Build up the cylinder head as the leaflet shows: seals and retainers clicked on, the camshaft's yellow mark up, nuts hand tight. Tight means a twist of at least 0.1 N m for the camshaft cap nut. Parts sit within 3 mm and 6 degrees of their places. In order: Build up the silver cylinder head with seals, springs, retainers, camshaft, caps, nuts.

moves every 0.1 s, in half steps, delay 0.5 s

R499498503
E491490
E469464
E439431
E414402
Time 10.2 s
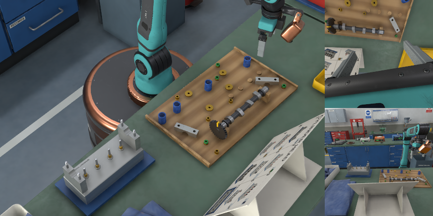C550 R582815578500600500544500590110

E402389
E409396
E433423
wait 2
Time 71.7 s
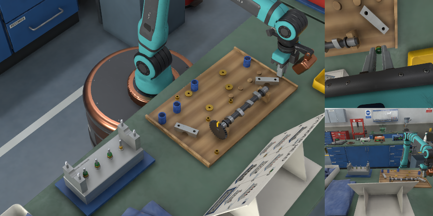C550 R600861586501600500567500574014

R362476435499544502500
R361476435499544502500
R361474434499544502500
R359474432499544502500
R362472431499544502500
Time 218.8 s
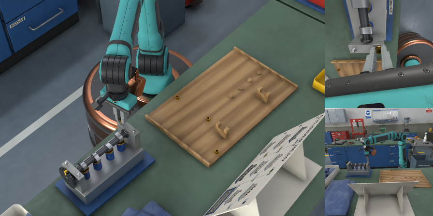C550 R460847525500600500422500563013

R498504504500654500500
R497504505500654500500
R498504505500654500500
R499504506500654500500
R499504504500654500500
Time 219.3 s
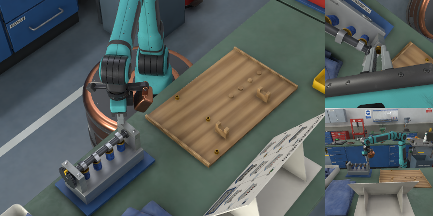C550 R460847525500600500508500600013

R500504504500654500500
R501504504500654500500
R500504504500656500500
R501504504500656500500
R500502504500654500500
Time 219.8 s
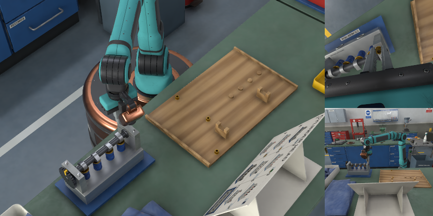C550 R461847525500600499590500544013

R501502504500654500500
R500502503501654499500
R501502503503654499500
R501502503503654499500
R500502502502654500500
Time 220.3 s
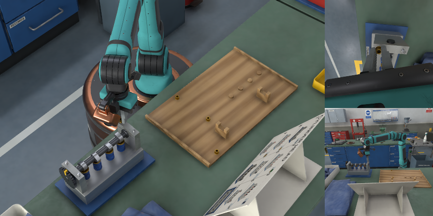C550 R461847524500600499584500445013

R500502502500654500500
R499502502500654500500
R499502503500654500500
R500502503500640500500
R497502503501622498500
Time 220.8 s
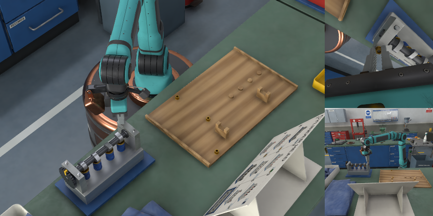C550 R461847524499600500496500400013

R498502503501586498500
R499502504501552498500
hold
hold
hold
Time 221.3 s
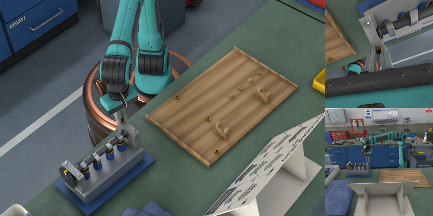C550 R460847524499600500413500451013

hold
R499502504500500500514
R499502504500500500510
hold
hold
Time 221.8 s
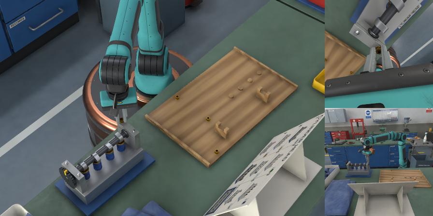C550 R460847524500600501401500487013

R500496502500498500500
R500494502500476500500
R500492502500448500500
R499492504500412500500
R499494504500382500500
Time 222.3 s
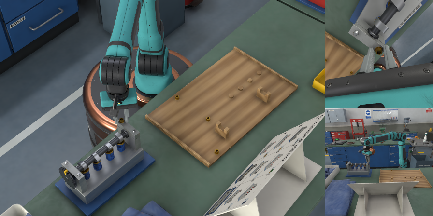C550 R460848525500600501401500487023

R499496504500364500500
R498498503498354499500
R497498503498350499500
R498498504500348500500
R499496503500348500500
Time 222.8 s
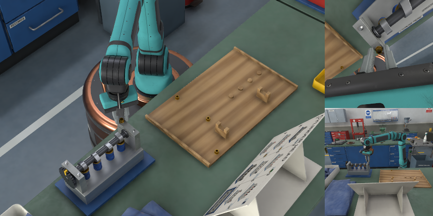C550 R460847524500600501409500459023

R501496502500350500500
R500496502500350500500
R500498502498350500500
R501498503498348499500
R500498504498348499500
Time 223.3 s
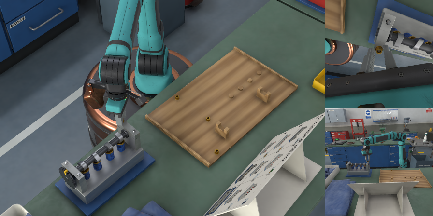C550 R460847524500600501484501401023

R499496504500348500500
R498496504500350500500
R497496503500350500500
R498498502500350500500
R498498502500348500500
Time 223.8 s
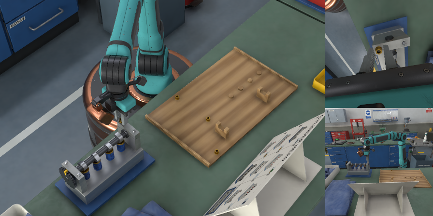C550 R461847524499600500576500435023

R500498502500348498500
R499498502501348498500
R499498502501350498500
R500498503500350500500
R499498503500350500500
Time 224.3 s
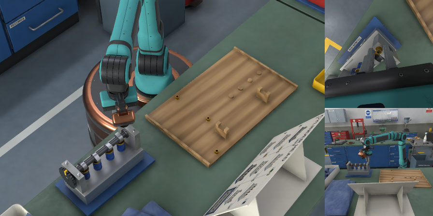C550 R461847525499600500595501530023

R499496504500350500500
R499496504500360500500
R498496504500378500500
R498498501500412500500
R499498502500448500478
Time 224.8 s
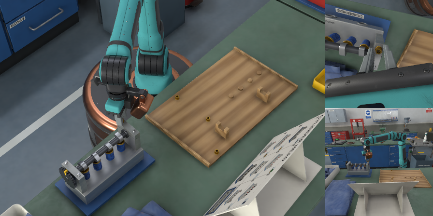C550 R461847525500600500524500597023

hold
hold
hold
hold
R499496504500522500500
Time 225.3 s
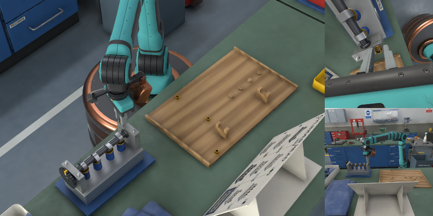C550 R460847525500600500444500583023

R499496504500550500500
R499496504500586500500
R500496504501616498500
R498496504501636498500
R499496504500648500500
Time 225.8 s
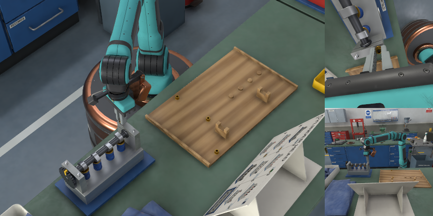C550 R460847525500600500439500579013

R500496504500652500500
R498496504500652500500
R499496504500652500500
R498496505498652501500
R498496504498654501500
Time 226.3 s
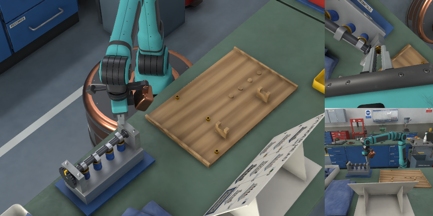C550 R461847525500600500499500600013

R499496504500654500500
R500496504500654500500
R499496504500654500500
R500496504500652500500
R499496504500652500500
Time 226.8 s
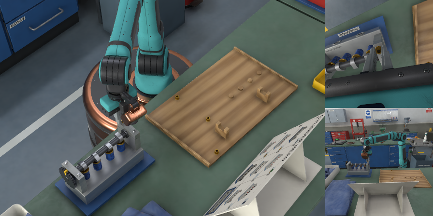C550 R461847525500600500584500554013

R500496504500652500500
R500496504500654500500
R500496506500654500500
R499496504502654501500
R500496504503654499500
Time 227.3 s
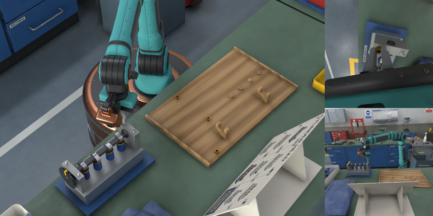C550 R461847524500600499590500456013

R499496504502654498500
R500496504500652500500
R499496504500652500500
R500496504500650500500
R498496504500640500500
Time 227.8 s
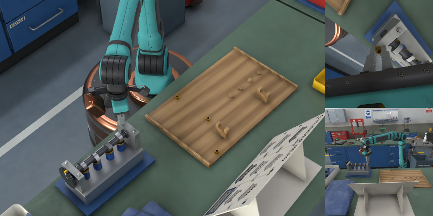C550 R461847524499600500509500400013

R499496504501624499500
R500496504501592498500
R499496504501556498500
hold
hold
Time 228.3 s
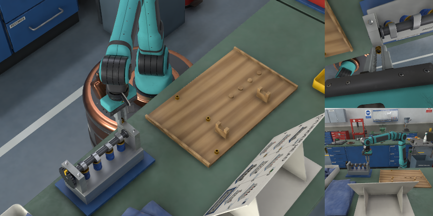C550 R460847524499600500419500441013

R499496504500502500500
hold
R499496504500500500514
R499496504500498500510
hold
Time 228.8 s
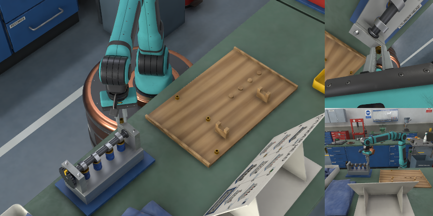C550 R460847525500600501401500487013

R500498502500482500500
R500498502500454500500
R500498502500418500500
R498498502500386500500
R499496502500366500500
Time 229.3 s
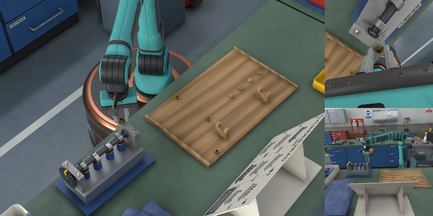C550 R460847525500600501401500487023

R498496504500356500500
R500496503500352500500
R500498503500350500500
R499498503500348500500
R499498503500348500500
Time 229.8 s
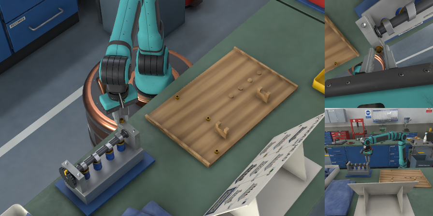C550 R460847524500600501416500446023

R498498502498348500500
R498498502498350500500
R499498502498350499500
R499496502500350500500
R500496503500348500500
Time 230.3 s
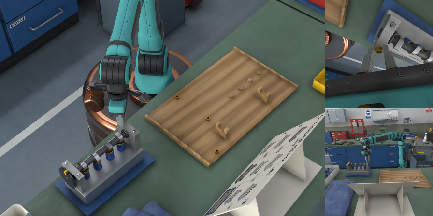C550 R461847524499600501500501400023

R500496503500348500500
R499498503499348498500
R499498504500350498500
R498498504500350500500
R497498504500350500500
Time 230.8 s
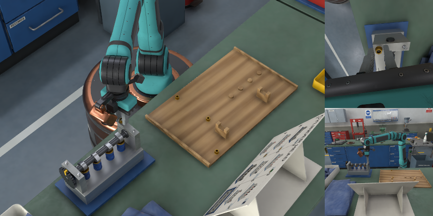C550 R461847524499600500585501448023

R497496503500348500500
R498496503500348500500
R500496503500348500500
R499496503500350500500
R499498503500350500500
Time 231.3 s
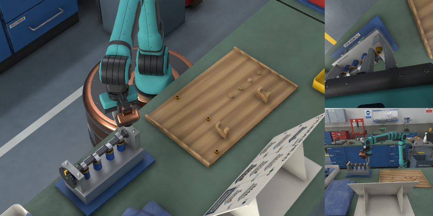C550 R461847525500600499589500546023

R498498502502358500500
R500498502502374500500
R500498502500404500500
R499498502500442500500
R499498502500472500478
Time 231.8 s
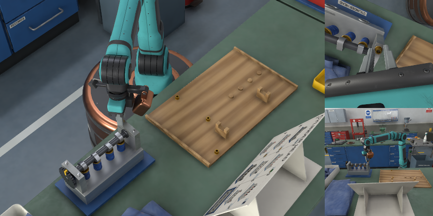C550 R461847525500600499508501600023

hold
hold
hold
R499496504500516500500
R499496504500542500500
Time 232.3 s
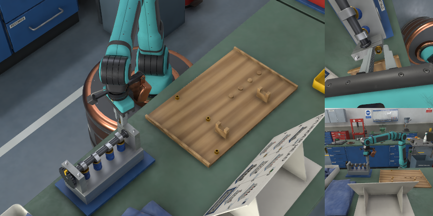C550 R460847525500600500441500581023

R499496504500578500500
R499496504500610500500
R500496504500632500500
R499496504500644500500
R499496504500650500500
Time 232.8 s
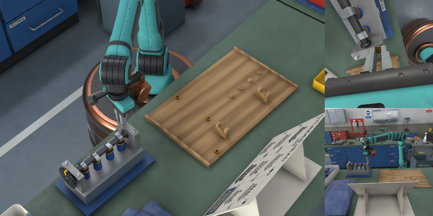C550 R460847525500600500442500582013

R498496502500652500500
R499496502498652501500
R499496503498652501500
R498496504498650501500
R499496504500650500500
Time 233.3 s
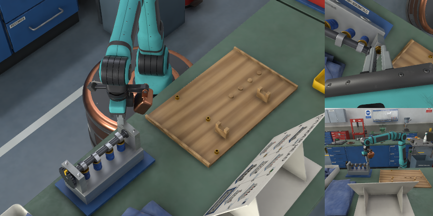C550 R461847525500600500516500599013

R498496504500650500500
R499496504500652500500
R500496504500652502500
R498496504500652502500
R499496504500652500500
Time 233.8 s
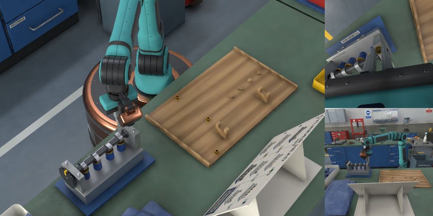C550 R461847525500600500592500538013

R499496503500652500500
R498496504500650500500
R499496504502650501500
R498496504502650501500
R499496504502652500500
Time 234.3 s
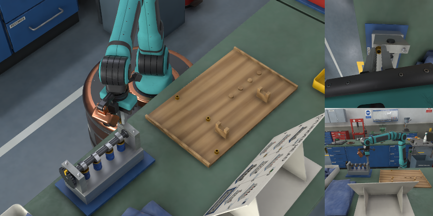C550 R461847524500600500581500441013

R498496502500652500500
R498496502500652500500
R499496503500650500500
R499496503500644500500
R499496504500628500500
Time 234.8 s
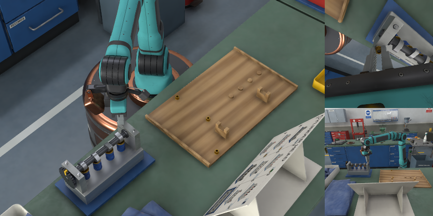C550 R461847524500600500492500400013

R498496503500600500500
R498496504500562500500
hold
hold
hold
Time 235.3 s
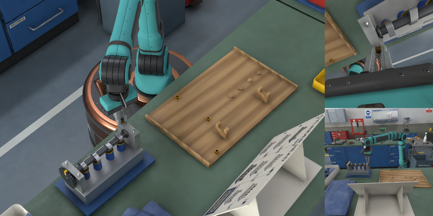C550 R460848524500600500411500454013

hold
hold
R498496502500500500515
R498496502500500500510
hold
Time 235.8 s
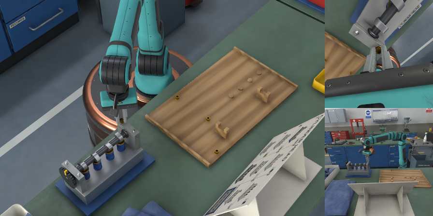C550 R460848524500600500401500487013

hold
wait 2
R499498504500488500500
R499498504500460500500
R499498504500426500500
R500498502500392500500
